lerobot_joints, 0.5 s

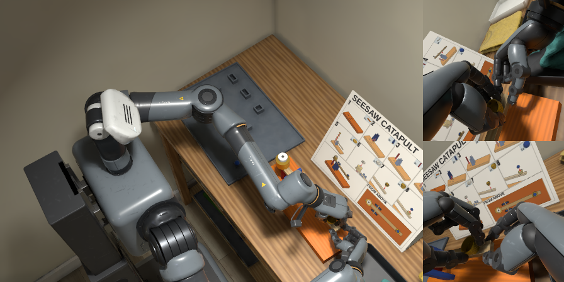R joints -10 52 10 103 107 -56 25, 509 -335 113, 2 93 -37, 97 -11 -23, 6, tips 17 29 123, 24 58 125, 6 45 63, -14 43 56. L joints 88 -2 -86 73 48 -61 65, 505 -308 141, 8 7 -99, -77 64 -2, 21, tips 17 -26 124, 25 -61 125, 6 -65 124, -14 -43 56. Torso joints 635. Camera -1 -751 1562, 21 52 -83, 85 -52 -11
{"right_j1.pos": -10.2, "right_j2.pos": 52.1, "right_j3.pos": 10.4, "right_j4.pos": 103.0, "right_j5.pos": 106.6, "right_j6.pos": -56.3, "right_j7.pos": 25.2, "right_grip.pos": 6, "right_thumb_x.pos": 16.7, "right_thumb_y.pos": 29.1, "right_thumb_z.pos": 123.1, "right_index_x.pos": 24.5, "right_index_y.pos": 58.1, "right_index_z.pos": 124.9, "right_middle_x.pos": 5.6, "right_middle_y.pos": 45.0, "right_middle_z.pos": 63.3, "right_ring_x.pos": -13.6, "right_ring_y.pos": 43.0, "right_ring_z.pos": 56.0, "left_j1.pos": 88.4, "left_j2.pos": -1.8, "left_j3.pos": -85.9, "left_j4.pos": 73.4, "left_j5.pos": 48.5, "left_j6.pos": -61.3, "left_j7.pos": 64.8, "left_grip.pos": 22, "left_thumb_x.pos": 16.8, "left_thumb_y.pos": -25.6, "left_thumb_z.pos": 123.6, "left_index_x.pos": 24.8, "left_index_y.pos": -61.2, "left_index_z.pos": 125.4, "left_middle_x.pos": 5.6, "left_middle_y.pos": -65.3, "left_middle_z.pos": 123.8, "left_ring_x.pos": -13.6, "left_ring_y.pos": -43.0, "left_ring_z.pos": 55.9, "t1.pos": 634.8}

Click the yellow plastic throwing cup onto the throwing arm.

{"right_j1.pos": -10.1, "right_j2.pos": 52.0, "right_j3.pos": 10.3, "right_j4.pos": 102.8, "right_j5.pos": 106.7, "right_j6.pos": -56.3, "right_j7.pos": 25.0, "right_grip.pos": 0, "right_thumb_x.pos": 22.6, "right_thumb_y.pos": 54.9, "right_thumb_z.pos": 114.0, "right_index_x.pos": 22.5, "right_index_y.pos": 32.7, "right_index_z.pos": 112.7, "right_middle_x.pos": 5.6, "right_middle_y.pos": 45.1, "right_middle_z.pos": 63.3, "right_ring_x.pos": -13.5, "right_ring_y.pos": 43.1, "right_ring_z.pos": 56.0, "left_j1.pos": 89.9, "left_j2.pos": -1.7, "left_j3.pos": -88.5, "left_j4.pos": 73.1, "left_j5.pos": 49.9, "left_j6.pos": -59.3, "left_j7.pos": 66.4, "left_grip.pos": 6, "left_thumb_x.pos": 19.4, "left_thumb_y.pos": -52.6, "left_thumb_z.pos": 114.5, "left_index_x.pos": 23.7, "left_index_y.pos": -46.9, "left_index_z.pos": 120.2, "left_middle_x.pos": 5.6, "left_middle_y.pos": -55.1, "left_middle_z.pos": 119.7, "left_ring_x.pos": -13.5, "left_ring_y.pos": -43.1, "left_ring_z.pos": 55.9, "t1.pos": 636.2}
